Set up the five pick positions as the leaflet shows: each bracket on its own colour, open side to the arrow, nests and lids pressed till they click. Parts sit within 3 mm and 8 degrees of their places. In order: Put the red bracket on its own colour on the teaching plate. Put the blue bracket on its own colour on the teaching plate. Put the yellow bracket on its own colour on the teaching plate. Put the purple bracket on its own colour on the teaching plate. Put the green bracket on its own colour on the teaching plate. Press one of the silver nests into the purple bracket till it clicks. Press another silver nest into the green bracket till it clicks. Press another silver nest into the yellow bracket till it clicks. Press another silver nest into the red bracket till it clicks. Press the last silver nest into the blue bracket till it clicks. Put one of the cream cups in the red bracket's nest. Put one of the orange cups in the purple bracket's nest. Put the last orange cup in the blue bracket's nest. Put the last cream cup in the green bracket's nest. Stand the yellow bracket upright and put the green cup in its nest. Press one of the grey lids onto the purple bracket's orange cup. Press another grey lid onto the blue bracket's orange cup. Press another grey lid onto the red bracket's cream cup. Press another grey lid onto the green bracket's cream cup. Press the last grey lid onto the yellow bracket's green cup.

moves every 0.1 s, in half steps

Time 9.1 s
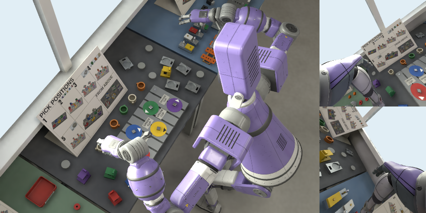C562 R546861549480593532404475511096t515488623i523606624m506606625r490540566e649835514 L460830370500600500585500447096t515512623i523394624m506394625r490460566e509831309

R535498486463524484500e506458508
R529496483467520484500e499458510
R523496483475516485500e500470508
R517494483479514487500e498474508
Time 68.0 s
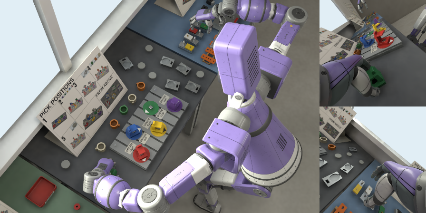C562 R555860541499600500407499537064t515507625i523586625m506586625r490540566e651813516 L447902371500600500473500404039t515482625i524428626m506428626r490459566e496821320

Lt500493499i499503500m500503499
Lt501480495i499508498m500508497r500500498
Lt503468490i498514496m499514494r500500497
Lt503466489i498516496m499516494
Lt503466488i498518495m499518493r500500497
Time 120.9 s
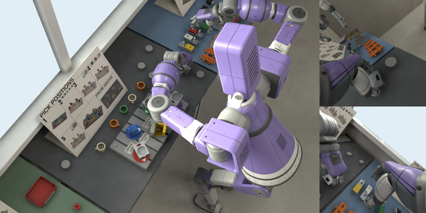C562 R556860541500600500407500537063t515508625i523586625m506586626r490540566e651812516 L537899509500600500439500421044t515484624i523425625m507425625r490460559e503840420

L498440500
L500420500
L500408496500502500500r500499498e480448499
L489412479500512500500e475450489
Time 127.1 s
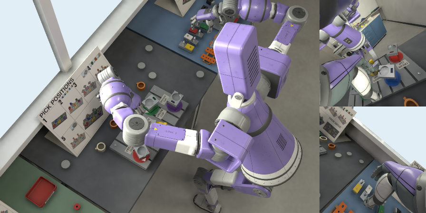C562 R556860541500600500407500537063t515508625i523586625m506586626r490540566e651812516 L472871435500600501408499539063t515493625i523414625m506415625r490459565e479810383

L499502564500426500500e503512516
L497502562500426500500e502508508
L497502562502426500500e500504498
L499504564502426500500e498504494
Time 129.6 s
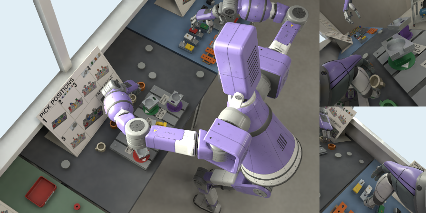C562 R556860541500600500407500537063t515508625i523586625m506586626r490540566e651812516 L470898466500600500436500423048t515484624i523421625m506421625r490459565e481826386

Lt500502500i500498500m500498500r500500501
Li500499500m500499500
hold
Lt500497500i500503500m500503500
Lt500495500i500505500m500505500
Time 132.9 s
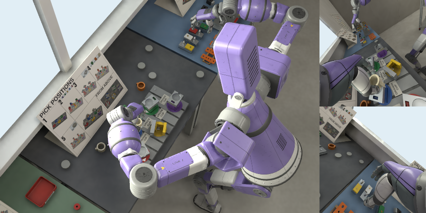C562 R556860541500600500407500537063t515508625i523586625m506586626r490540566e651812516 L479868416502600494455495411031t515477624i524431625m505430625r490457556e487805334

L522502385494486496500
L522504385492486496500
L517510407494488498500
L510516430496492498500
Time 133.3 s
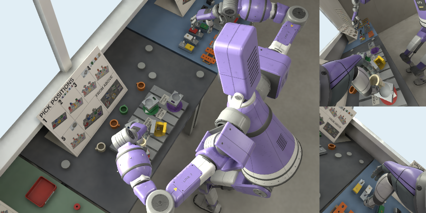C562 R556860541500600500407500537063t515508625i523586625m506586626r490540566e651812516 L483870394505599491464493407031t515477624i524431625m505430625r490457556e501811314

L504518460496496498500
L501518482
L498514494
L498508498
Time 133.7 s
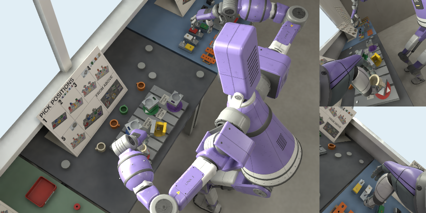C562 R556860542500600500407500537063t515508625i523586625m506586626r490540566e651812516 L484873390506599490465492407031t515477624i524431625m505430625r490457556e505813311

L500504500
hold
L500500500
hold
L500500500500498500500
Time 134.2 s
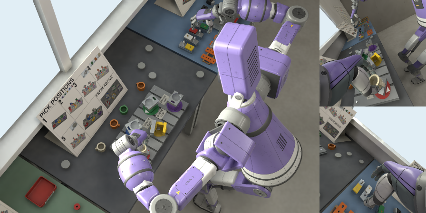C562 R556860542500600500407500537063t515508625i523586625m506586626r490540566e651812516 L484873390506599489465492407031t515477624i524431625m505430625r490457556e504813311

hold
L500502498500498500500
L500506498500498500500
L500508500
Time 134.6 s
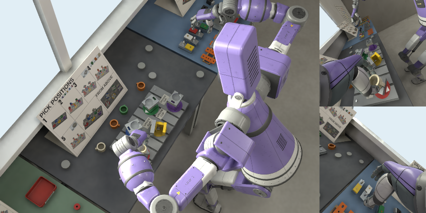C562 R556860542500600500407500537063t515508625i523586625m506586626r490540566e651812516 L484874390506599489466492406031t515477624i524431625m505430625r490457556e505813310

L498508504
L498508506
L500508502504500502500
L502508498508500504500
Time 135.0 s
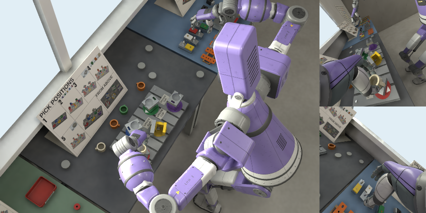C562 R556860542500600500407500537063t515508625i523586625m506586626r490540566e651812516 L483876391505599491466493406031t515477624i524431625m505430625r490457556e504814311

L502506494512500507500
L502506492514500507500
L502508494512500507500
L502510496
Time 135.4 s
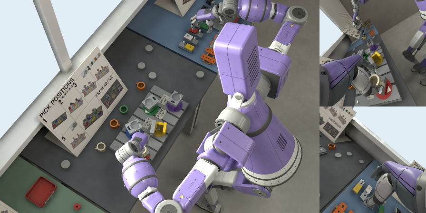C562 R556860542500600500407500537063t515508625i523586625m506586626r490540566e651812516 L484877390500600500467500406031t515477624i524431625m505431625r490457556e509816307

L500506498502500500500
L500502500
hold
hold
L500498500t501483496i499509498m501509497
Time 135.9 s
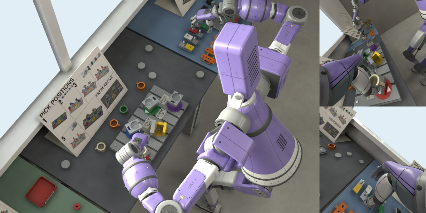C562 R556860542500600500407500537063t515508625i523586625m506586626r490540566e651812516 L484878390500600500467500406031t515477624i524431625m505431625r490457556e510816306

Lt501500500i500501500m500501500
L500498500t500501500i500499500m500499500
L500498498t500501500i500498500m499499500
L500496498t500501500i500498500m500498500
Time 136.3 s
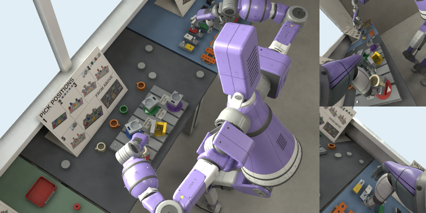C562 R556860542500600500407500537063t515508625i523586625m506586626r490540566e651812516 L484877390501600500467500406035t516479625i524429625m505429625r490457556e510816306

L500494500t500502500i500497500m500498500
L498484502t500508500i500492500m501491500r500501504
L496474506t500508500i500491500m501491500r500503506
L483472523500496500500i500494500m501494500r500502508
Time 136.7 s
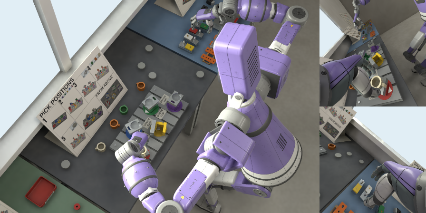C562 R556860542500600500407500537063t515508625i523586625m506586626r490540566e651812516 L484874390501600500467500406049t515485625i524422625m506421626r490459559e510816306

L464474544500490500500t500502500
L442484567500484500500r500500504e439472553
L428494584500482502500e428466572
L419500592500480502500e432468585
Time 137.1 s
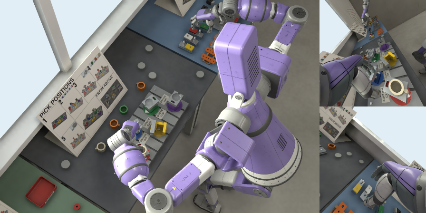C562 R556860542500600500407500537063t515508625i523586625m506586626r490540566e651812516 L472870403500600500476500403053t515488625i524420625m506419625r490460565e498810317

L419504592500478502500r500500501e435476589
L421508592502478502500e443482593
L425516592502480502500e449488595
L438542577500484502500
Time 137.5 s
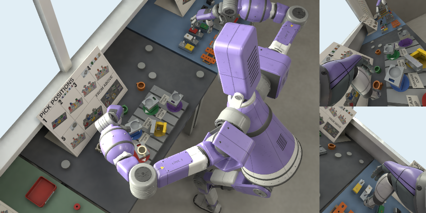C562 R556860542500600500407500537063t515508625i523586625m506586626r490540566e651812516 L456872423501600500491500400053t515488625i524420625m506419625r490460566e485806337

L453562560500488502500
L474570531500492502500
L491562510
L498546500
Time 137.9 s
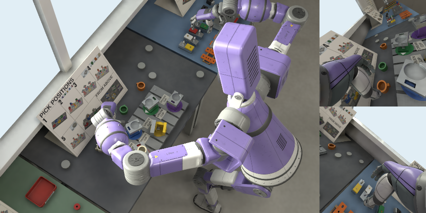C562 R556860542500600500407500537063t515508625i523586625m506586626r490540566e651812516 L450885431500600499497499400053t515488625i524420625m506419625r490460566e481812348

L500532500
L500516500
L500508500
L500504500
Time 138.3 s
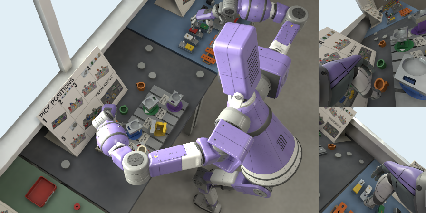C562 R556860542500600500407500537063t515508625i523586625m506586626r490540566e651812516 L450889431500600500497499400053t515488625i524420625m506419625r490460566e481814349

hold
hold
hold
L502516498502500500500e498504504
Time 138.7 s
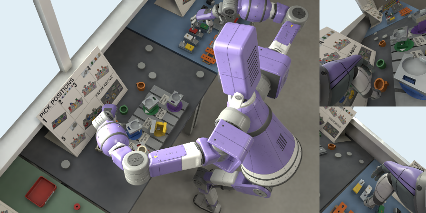C562 R556860542500600500407500537063t515508625i523586625m506586626r490540566e651812516 L450890431500600500497500400053t515488625i524420625m506419625r490460566e481814349

L502530500
L500534500
L500532500
L500524500
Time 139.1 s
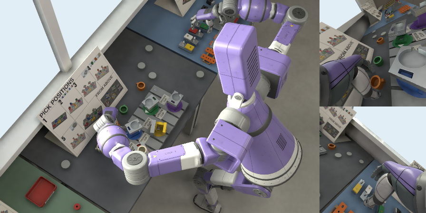C562 R556860542500600500407500537063t515508625i523586625m506586626r490540566e651812516 L450896431500600500497500400053t515488625i524420625m506419625r490460566e481817350

L498514500
hold
L500502500
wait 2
L500502500t500495500i500505500m500505500
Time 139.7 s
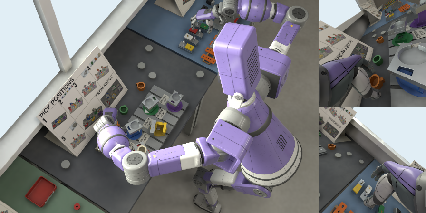C562 R556860542500600500407500537063t515508625i523586625m506586626r490540566e651812516 L450898431500600500497500400053t515487625i524420625m506420626r490460566e481818350

hold
L500502500i500505500m500505500
Lt500496500i500505500m500505500
Lt500496500i500505500m500505500
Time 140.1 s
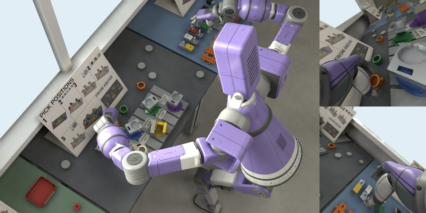C562 R556860542500600500407500537063t515508625i523586625m506586626r490540566e651812516 L450899431500600500497500400040t516482625i524427625m506427626r490460566e481819350

Lt499496500i500505500m500505500
Lt499495500i500505500m500505500
Lt500499500i500506500m500506500
Lt501494499i499503499m500503499
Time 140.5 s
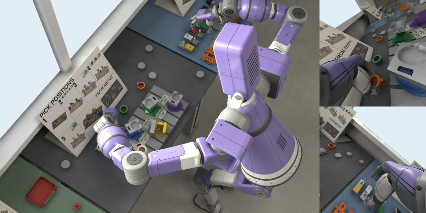C562 R556860542500600500407500537063t515508625i523586625m506586626r490540566e651812516 L450898431500600500497500400034t515481625i524432626m506431626r490460566e481819350

Lt502480495i498508498m500508497r500500498
Lt503467489i498513496m500512494r500500497
Lt503465487i498516495m499515493
L500498500t503465488i498518495m499517493r500500497
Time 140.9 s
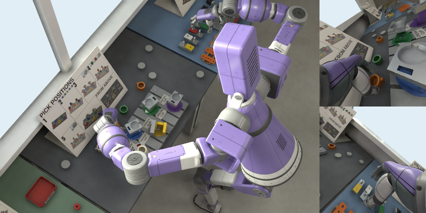C562 R556860542500600500407500537063t515508625i523586625m506586626r490540566e651812516 L450899431500600500497500400031t515477624i524431625m506431625r490460563e481819350

L500486500t503467488r500500497
L502472502
L502454502i497518494r500500497
L502438500e503462490
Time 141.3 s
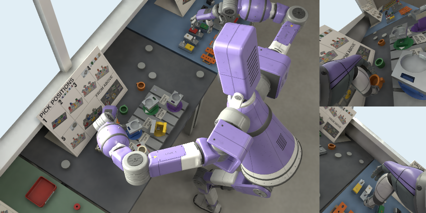C562 R556860542500600500407500537063t515508625i523586625m506586626r490540566e651812516 L450891432499600500497500400030t515477624i524431626m505431625r490460560e481816349

L500420498e505456486
L504406500r500499498e507452484
L526408509500488498500
L547424520500474496500
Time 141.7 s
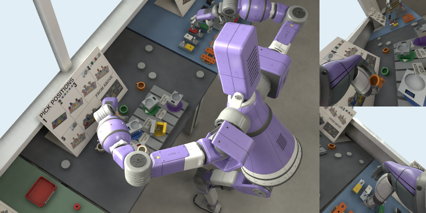C562 R556860542500600500407500537063t515508625i523586625m506586626r490540566e651812516 L453873433500600501503501400030t515477624i524431625m505431625r490459557e482805345

L565456525498466496500r500499499
L575480526498462496500
L579494526500462494500e506466508
L581498528500460494500t502467488r500499499e497500510
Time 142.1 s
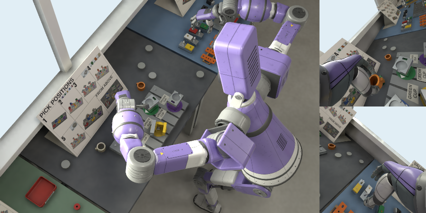C562 R556860542500600500407500537063t515508625i523586625m506586626r490540566e651812516 L470868438503600500530499405030t515477624i524431625m505431625r490458557e485794345

L583502530500458494500e489526513
L584500532502454496500e484534529
L596496539502448496500e481520559
L604496541504446494500
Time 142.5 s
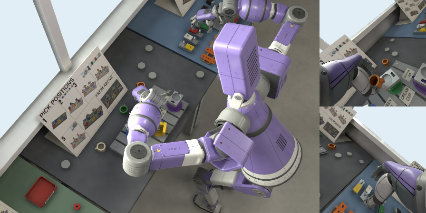C562 R556860541500600500407500537063t515508625i523586625m506586626r490540566e651812516 L489868446506600503561499421030t514477624i524431625m505431625r490457556e482799352

L610498542504444494500
L610502538504444494500
L610504538502444494500e510498661
L598506535502450496500e524502655
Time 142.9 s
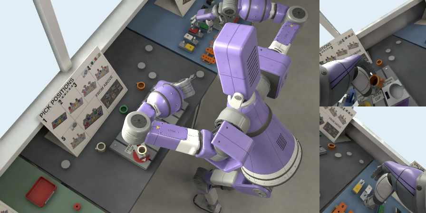C562 R556860542500600500407500537063t515508625i523586625m506586626r490540566e651812516 L510868453507599508585498447030t514477624i524432625m505431625r490457556e480800381

L583510528502458498500e531510632
L559516519502470498500
L531520512500484498500
L510516505
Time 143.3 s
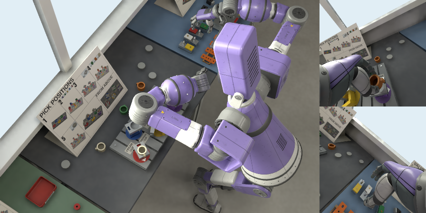C562 R556860542500600500407500537063t515508625i523586625m506586626r490540566e651813516 L523872458507599510595497468030t514477624i524431625m505431625r490457556e486803401

L502512498500498500500
L498506498
hold
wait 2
L500502500
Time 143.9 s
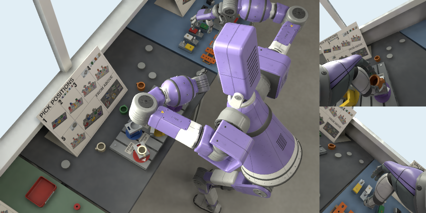C562 R556860542500600500407500537063t515508625i523586625m506586626r490540566e651813516 L523873458506599511595497468030t514477624i524431625m505431625r490457556e486804402

L502504500502496498500
L500506500
L498508498502498500500
L498508498
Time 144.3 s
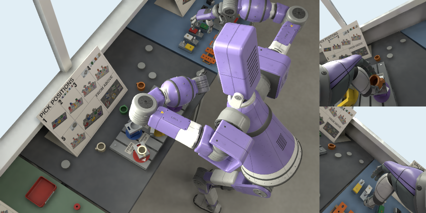C562 R556860542500600500407500537063t515508625i523586625m506586626r490540566e651813516 L523874457507599512595497470030t514477624i524431625m505431625r490457556e486805402

L496506496
L496506496498500502500
L500508498494500504500
L502510502490500505500
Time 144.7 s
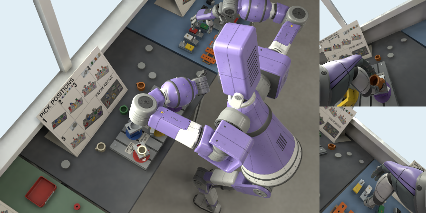C562 R556860542500600500407500537063t515508625i523586625m506586626r490540566e651812516 L523875457505599511595498470030t514477624i524432625m505432625r490457556e486806403

L502510506488500507500
L504508506488500507500
L502510504492500506500
L502506502
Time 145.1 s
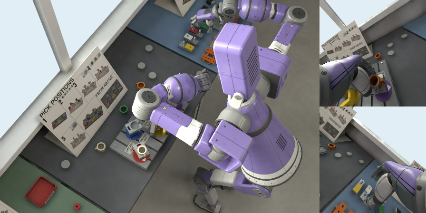C562 R556860542500600500407500537063t515508625i523586625m506586626r490540566e651813516 L523877458500600502596500470030t514477624i524432625m505432625r490457556e489806408

hold
hold
hold
Lt502482496i499509498m501508498
L500498500t500499500i500501500m500501500
